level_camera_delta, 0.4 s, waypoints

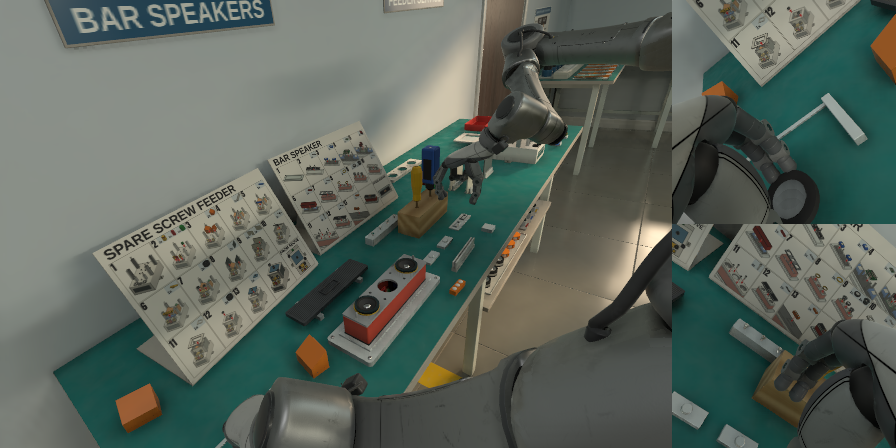R 260 406 806, -1 100 1, -78 -1 63, 59, tips 12 14 134, 25 89 135, 7 88 135, -11 44 71. L -144 522 278, -2 100 1, 78 2 -63, 44, tips 14 -20 134, 25 -81 136, 7 -81 135, -11 -45 64. Base. Camera 565, -5 49 87, 99 11 0

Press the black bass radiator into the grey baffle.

R500500500500500500501t499500500i500500500m500500500r500500500 L563427598500500500485t501494499i499503499m499502499r500500500 B500500500
